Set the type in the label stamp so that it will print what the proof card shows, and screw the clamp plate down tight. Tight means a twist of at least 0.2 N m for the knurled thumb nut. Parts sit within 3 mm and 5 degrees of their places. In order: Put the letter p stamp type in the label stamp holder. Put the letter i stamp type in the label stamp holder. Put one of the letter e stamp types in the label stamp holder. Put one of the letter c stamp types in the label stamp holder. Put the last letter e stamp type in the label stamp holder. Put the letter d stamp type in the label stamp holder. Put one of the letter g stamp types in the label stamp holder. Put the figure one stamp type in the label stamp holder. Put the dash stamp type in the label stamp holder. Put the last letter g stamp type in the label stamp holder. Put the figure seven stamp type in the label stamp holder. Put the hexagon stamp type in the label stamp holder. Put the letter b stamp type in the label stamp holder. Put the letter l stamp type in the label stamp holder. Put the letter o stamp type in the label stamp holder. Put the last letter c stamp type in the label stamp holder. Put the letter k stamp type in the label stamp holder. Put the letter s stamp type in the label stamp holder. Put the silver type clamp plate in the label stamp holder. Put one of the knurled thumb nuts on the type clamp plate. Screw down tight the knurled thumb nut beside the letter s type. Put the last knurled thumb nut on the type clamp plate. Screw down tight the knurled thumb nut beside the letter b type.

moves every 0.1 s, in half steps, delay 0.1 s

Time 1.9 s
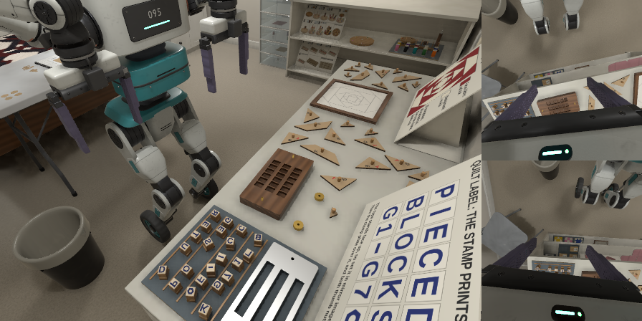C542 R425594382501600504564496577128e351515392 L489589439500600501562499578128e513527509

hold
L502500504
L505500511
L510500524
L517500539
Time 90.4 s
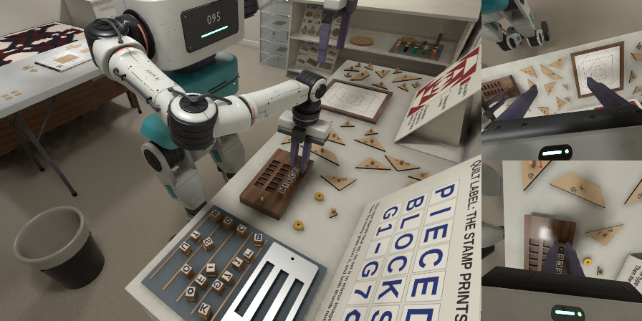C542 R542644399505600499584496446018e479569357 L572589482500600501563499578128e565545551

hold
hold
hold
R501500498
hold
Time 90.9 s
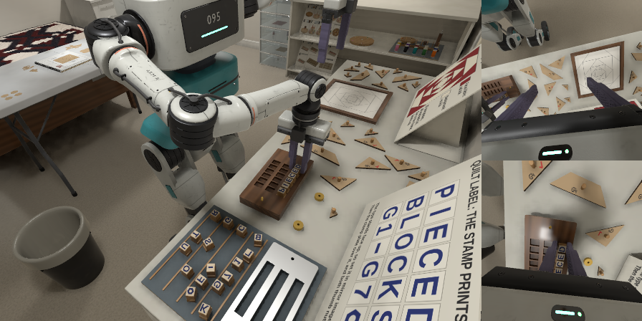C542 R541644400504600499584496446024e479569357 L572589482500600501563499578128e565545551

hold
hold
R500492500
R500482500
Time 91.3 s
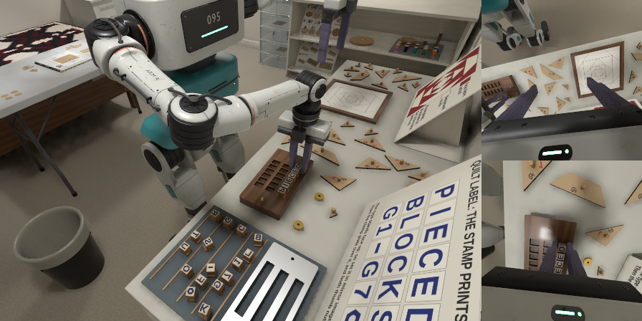C542 R541643399504600499584496446024e479568357 L572589482500600501563499578128e565545551

R500470500
R498464499
R495468494
R486478488
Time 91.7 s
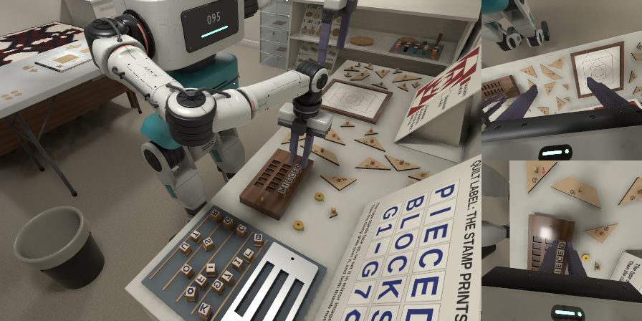C542 R541637399505600499584496446024e479566357 L572589482500600501563499578128e565545551

R473490476
R461498465500502500500
R452502454
R442504447
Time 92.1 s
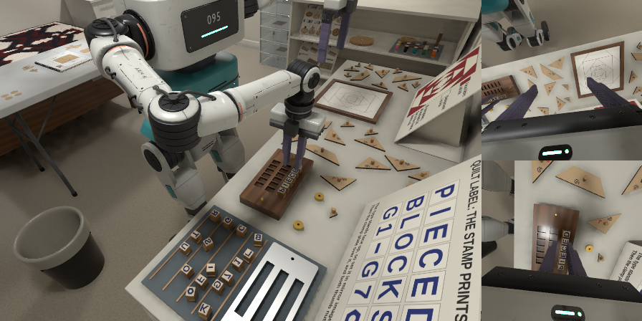C542 R534635393505600499583495445024e473564351 L572589482500600501563499578128e565545551

R434502441502502501500
R428502440
R426500438499502502500e416488463
R428500435
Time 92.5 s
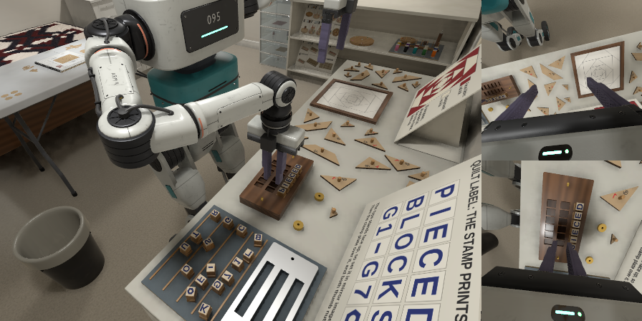C542 R519635380505600500583495444024e456564341 L572589481500600501563499578128e565545551

R431502435
R431504435500502503500
R436500438
R441498444
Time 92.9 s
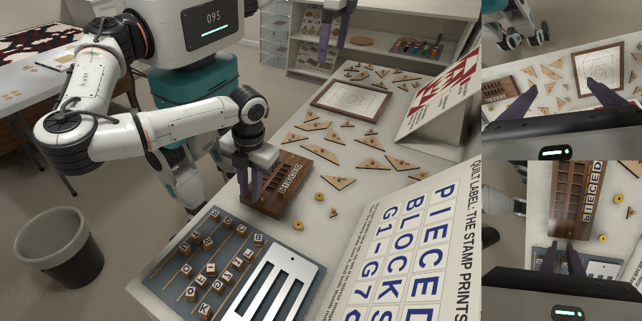C542 R503636365505600499582496443024e436562336 L572589482500600501563499578128e565545551

R450498453500502500500
R459500461
R470504474
R481510482
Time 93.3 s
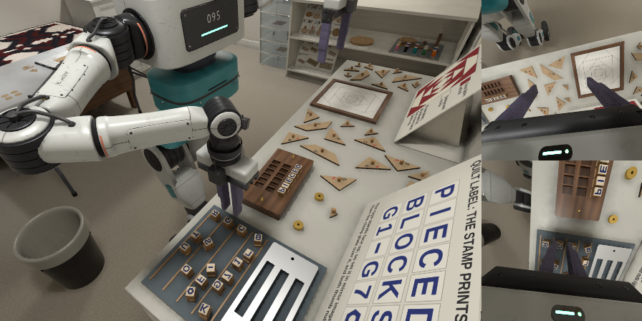C542 R493635356505600499581495442024e420560335 L572589482500600501563499578128e565545551

R490518490
R495524497
R498528499
R500530500
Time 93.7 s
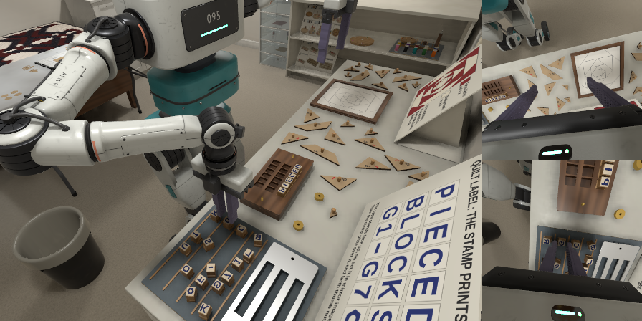C542 R491640354505600499581496442024e417561335 L572589482500600501563499578128e565545551

R502530501
R502526501
R500520500
R500512500
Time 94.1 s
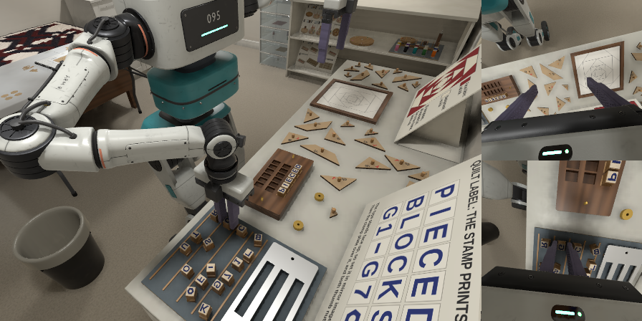C542 R491646354505600499581496442024e418563336 L572589482500600501563499578128e565545551

R500506500
hold
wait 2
R500498500500500500488
hold
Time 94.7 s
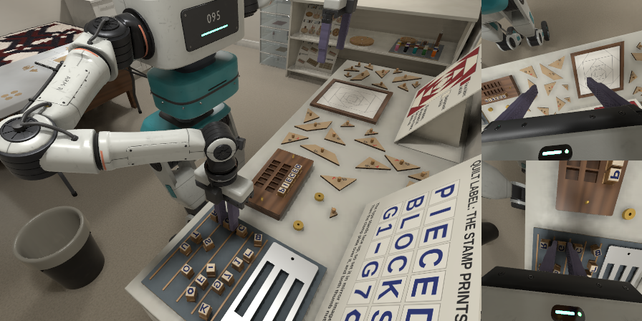C542 R491647354505600499581496442024e418564336 L572589482500600501563499578128e565545551

R500500500
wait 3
R500500500500500500494
hold
hold
R500486500e501488498
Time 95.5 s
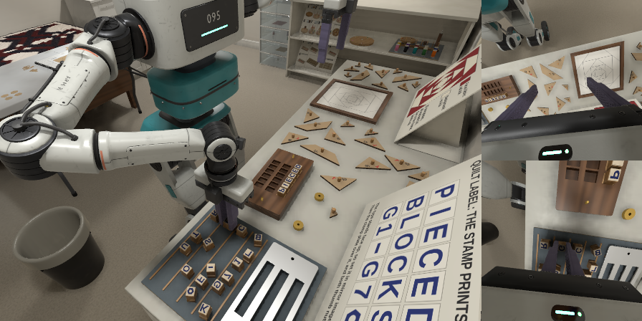C542 R491647354505600499581496442018e418564336 L572589482500600501563499578128e565545551

R500468500
R502454501
R502448504
R508452513
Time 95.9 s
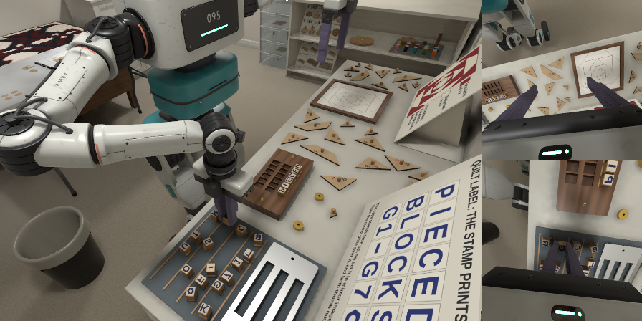C542 R491641354505600499581495442018e417561335 L572589482500600501563499578128e565545551

R516464526
R531482546
R543496564500498500500
R551500574500496500500
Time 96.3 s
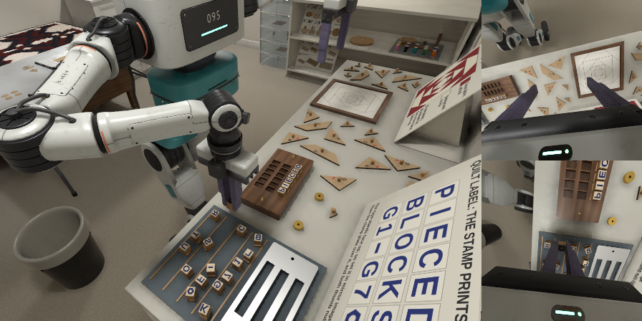C542 R495633360505600499581496442018e423559335 L572589482500600502563499578128e565545551

R553500578500496500500e589506509
R551502577500496500500
R546502571
R535504551
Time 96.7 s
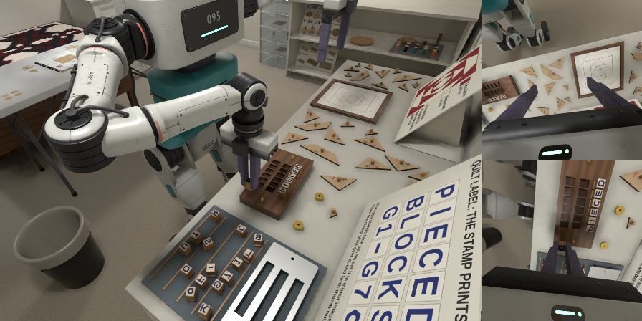C542 R506633377504600499583496445018e442561337 L572589482500600502563499578128e565545551

R523506533501498498500
R510512517
R503518507
R499520502
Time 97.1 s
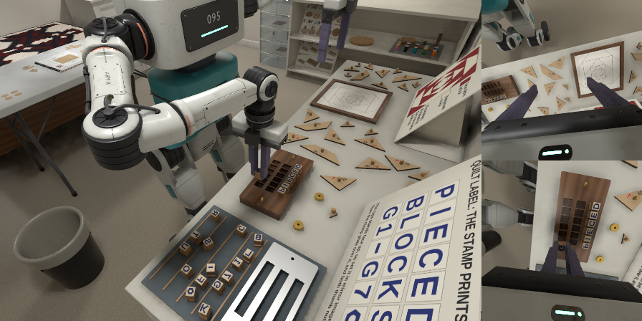C542 R512635385504600499584496445018e451563340 L572589482500600501563499578128e565545551

R498520499
R501520498
R500518500
R499514502
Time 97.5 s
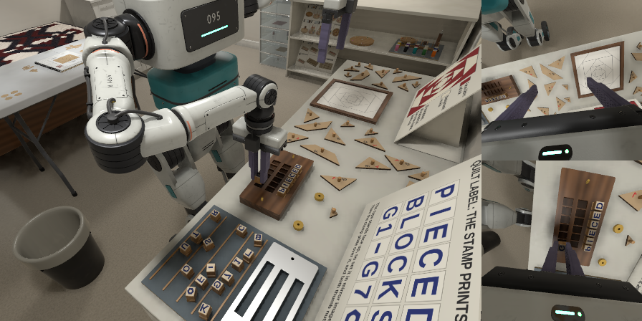C542 R512640385505600499584496445018e451566340 L572589482500600501563499578128e565545551

R500510500
hold
hold
hold
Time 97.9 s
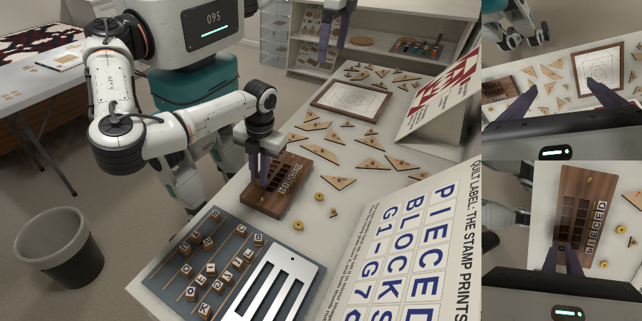C542 R512642386505600499584496445018e451567340 L572589482500600501563499578128e565545551

R500500500
R500502500
R500504500
R500506500
R500506500
R500508500
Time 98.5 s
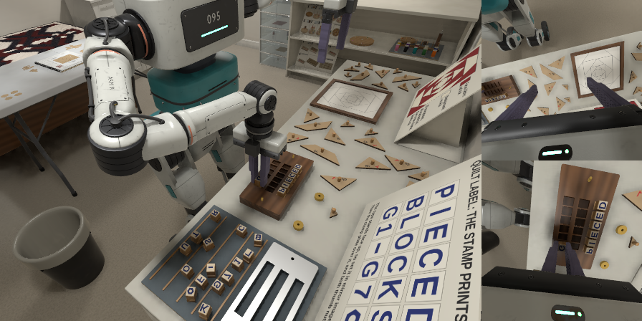C542 R512642385505600499584496445018e451567340 L572589482500600501563499578128e565545551

R500508500
R501506498
hold
hold
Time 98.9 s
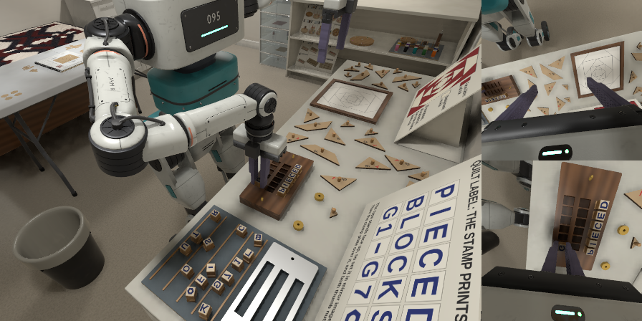C542 R512644385504600499584496445018e451568340 L572589482500600501563499578128e565545551

hold
R502500501500500500515
R502500501500500500506
hold
R500500500
hold
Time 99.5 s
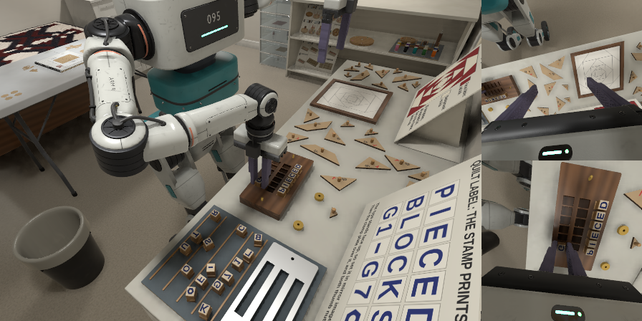C542 R512644385504600499584496445024e451568340 L572589482500600501563499578128e565545551

hold
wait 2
R500492500
R500482500
R497472500
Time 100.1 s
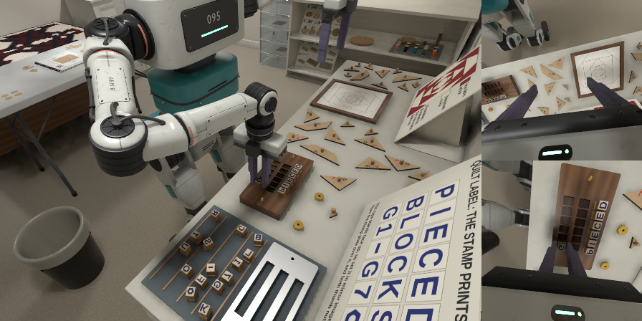C542 R512643385504600499584496445024e451568340 L572589482500600501563499578128e565545551

R496466499
R497468490
R495478479
R492488463500502500500
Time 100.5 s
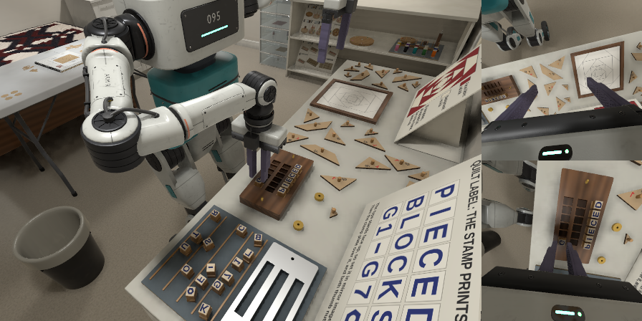C542 R511636383505600499584496445024e449564339 L572589482500600501563499578128e565545551

R487496445
R484500428
R483500420500502500500
R480502413
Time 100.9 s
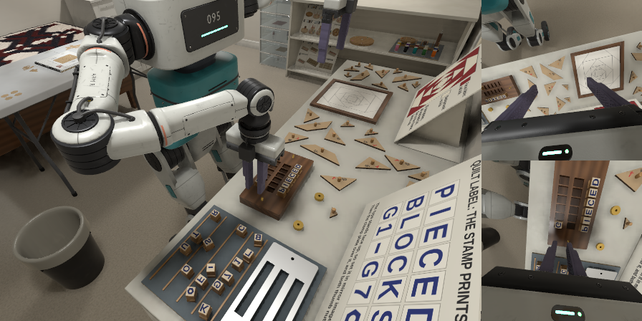C542 R508635371505600499583496444024e442562337 L572589482500600501563499578128e565545551

R478502409e450486492
R479500405500502500500 Le500494500
R478498402
R478500409499502502500
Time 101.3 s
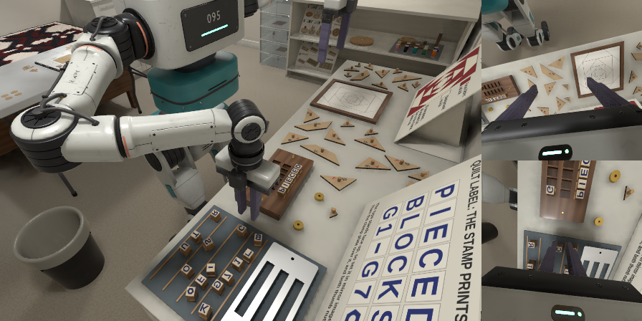C542 R504635350505600500582496443024e430559335 L572589481500600501563499578128e565545551

R480500417499502502500
R484498428
R485502441498502499500
R488508458
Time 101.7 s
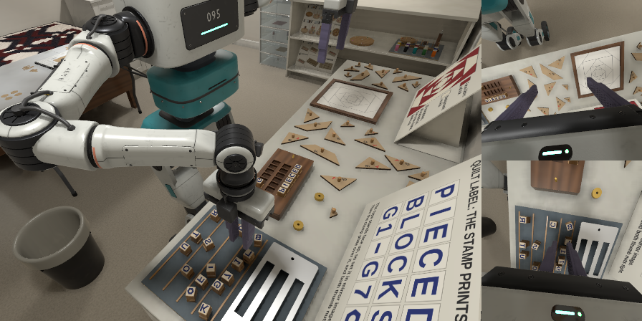C542 R499635332504600500582496442024e424558335 L572589482500600501563499578128e565544551

R492512473
R496516488
R498522496
R500528500
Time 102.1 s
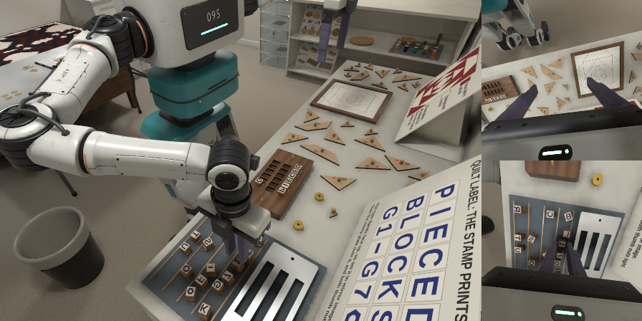C542 R498638327505600500581496442024e422559335 L572589482500600501563499578128e565544551

R502530501
R500528500
R498526499
R501520498
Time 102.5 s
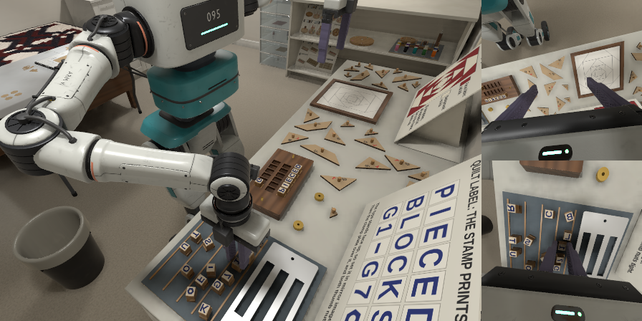C542 R497644327504600499581496442024e423561335 L572589482500600501563499578128e565544551

R500514500
hold
hold
R500500500
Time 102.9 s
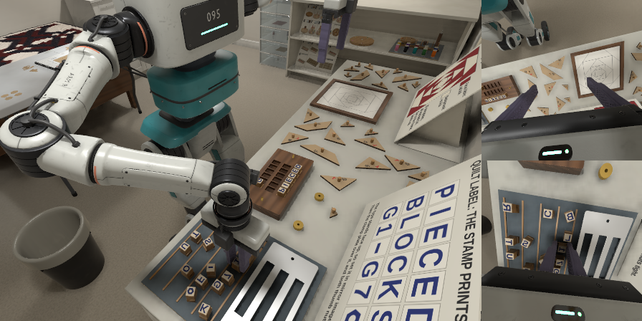C542 R498647327505600499581496442024e423562335 L572589482500600501563499578128e565544551

hold
R500500500500500500488
hold
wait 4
R500486500
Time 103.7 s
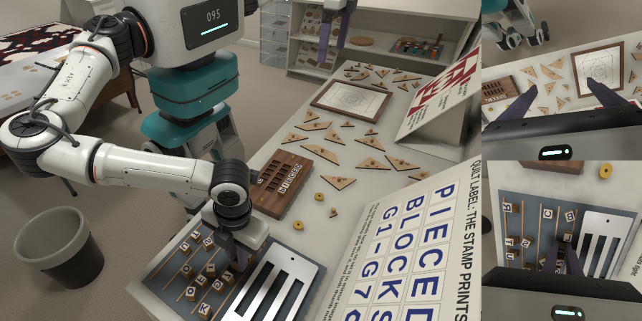C542 R497647327504600499581496442018e423562335 L572589482500600501563499578128e565544551

R500470500
R500456500
R502448501
R504452508
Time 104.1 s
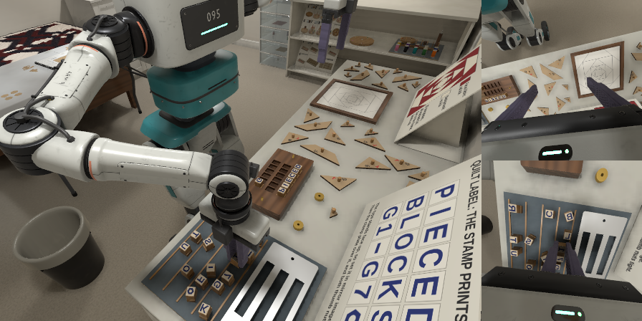C542 R498641327505600499581496442018e422560335 L572589482500600501563499578128e565544551

R506464519
R510480531
R514492546
R515498562500498500500
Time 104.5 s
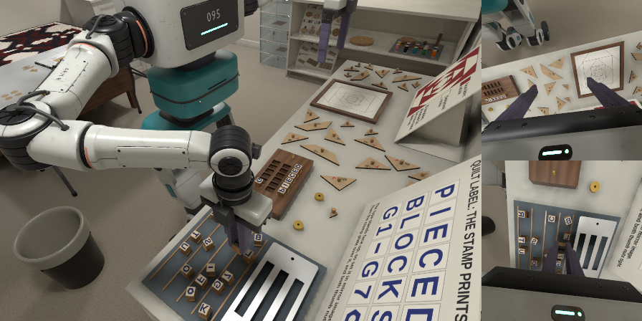C542 R499633331505600499581496442018e423558335 L572589482500600501563499578128e565544551

R517500573
R520502583
R521502588502498501500
R525502590
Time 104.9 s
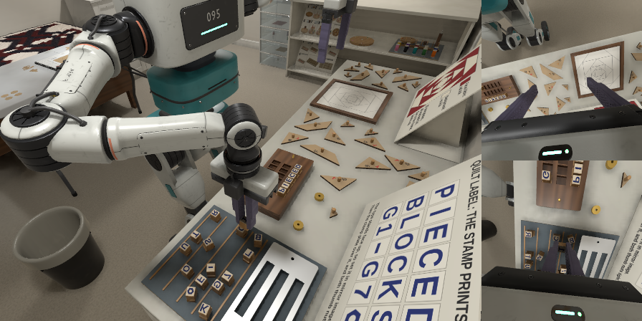C542 R504633350505600499582496443018e430559335 L572589482500600502563499578128e565544551

R527502590
R527502590500498500500e560504508
R526502589
R524500585
